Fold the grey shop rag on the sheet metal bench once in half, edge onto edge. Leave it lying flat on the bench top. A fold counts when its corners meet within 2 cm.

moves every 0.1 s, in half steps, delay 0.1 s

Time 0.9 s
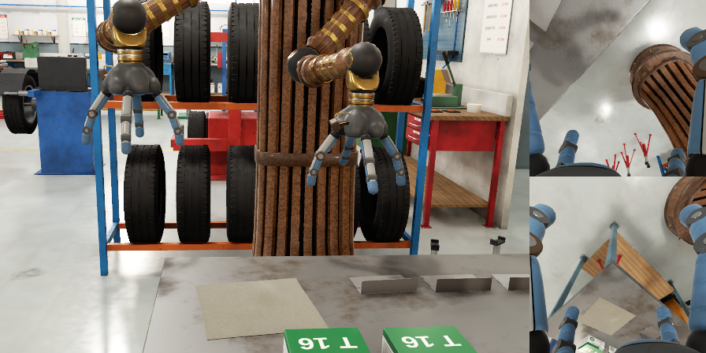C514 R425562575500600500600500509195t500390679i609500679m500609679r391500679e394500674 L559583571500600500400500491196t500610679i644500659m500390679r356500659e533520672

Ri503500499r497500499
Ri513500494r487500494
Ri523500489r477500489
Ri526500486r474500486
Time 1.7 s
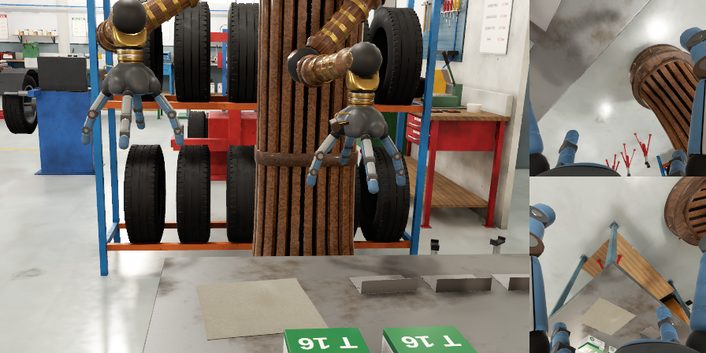C514 R425562575500600500600500509195t500390679i641500662m500609679r359500662e394500674 L559583571500600500400500491196t500610679i646500658m500390679r354500658e533520672

Ri504500496r496500496 Lt500499500m500501500
R505496493500504500500t500506500m500494500 L501494496500504500500t500494500m500506500
R511492481500510500500t500512500m500489500 L498488487500510500500t500488500m500512500
R520490467500518500500t500511500m500489500 L494482475499518502500t500489500m500511500
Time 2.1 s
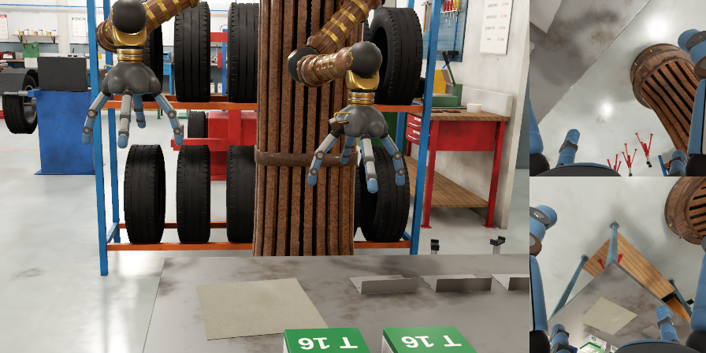C514 R425561573500600500600500505186t500397679i642500661m500603679r358500661e394501671 L559582570500600500400500495186t500603679i646500658m500397679r354500658e534519670

R527488454499524502500t500509500m500489500 L492474463499524502500t500491500m500511500
R532486445499528502500t500506500m500489500 L488468456500528500500t500494500m500511500
R534484440500532500500t500505500m500489500 L486466450498532499500t500495500m500511500
R537484437498534499500t500505500m500489500 L484464450498534499500t500495500m500511500
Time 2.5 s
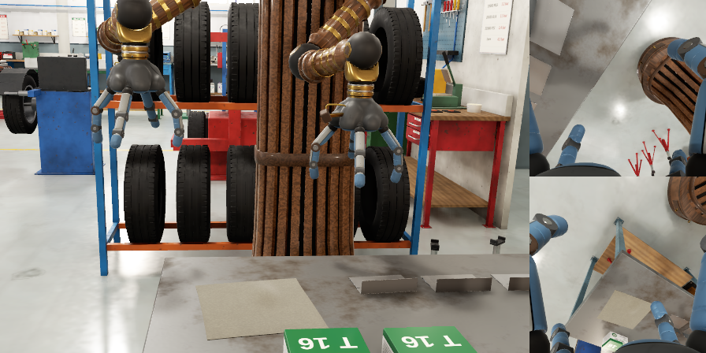C514 R431559562500600501599500487163t500407679i641500662m500590679r359500662e397501662 L556577561500600501401500513164t500593679i646500658m500410679r354500658e534517664

R539484437497534501500t500507500m500489500 L481462451499534502500t500493500m500511500
R539484437497534501500t500508500m500489500 L481462451499534502500t500492500m500511500
R541484438497534501500t500508500m500489500e531488428 L482464449497532501500t500492500m500511500
R541484438499534502500t500508500m500489500 L480466448497532501500t500492500m500512500
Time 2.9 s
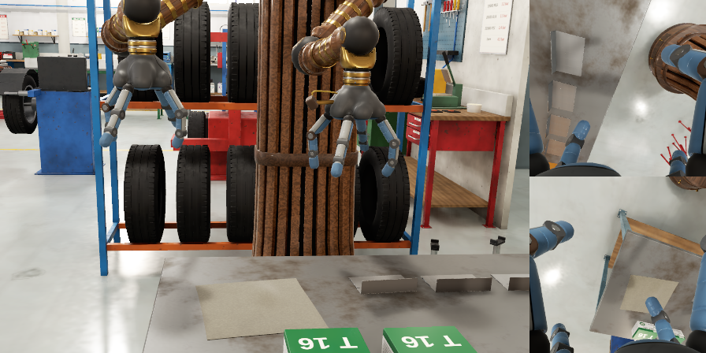C514 R440556546500600500591500458138t500417679i641500662m500575679r359500662e406501643 L551568548500600500409500541138t500583679i646500658m500425679r354500658e536510651

R541484438498534499500t500508500m500488500 L477466450499534502500t500492500m500512500
R543486437498534499500t500508500m500488500 L476466449499534502500t500492500m500512500
R545488439497534501500t500508500m500488500 L475466451497534501500t500492500m500512500
R546488440497534501500t500508500m500488500 L475468451497534501500t500491500m500512500e507456450
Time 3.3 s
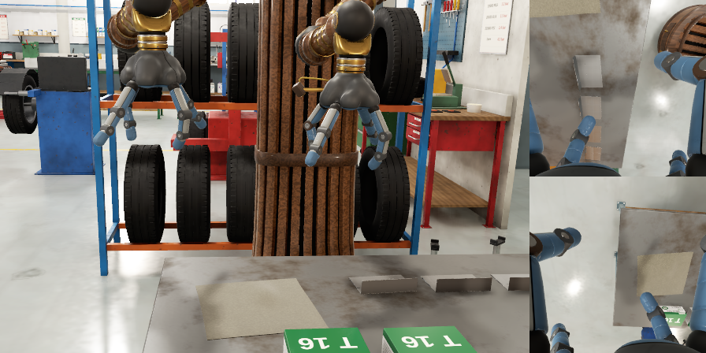C514 R448553531500600501576500436114t500427679i641500662m500561679r359500662e415498629 L546561536500600501423500564113t500572679i646500658m500440679r354500658e538503640

R546488442497534501500t500511500m500487500 L472470452497532501500t500489500m500512500
R548488443497534501500t500512500m500487500e547476438 L470470451497532501500t500488500m500513500
R550490443497534501500t500512500m500487500 L468472453497534501500t500488500m500513500
R551490444497532501500t500513500m500494500 L463472453497534501500t500487500m500506500
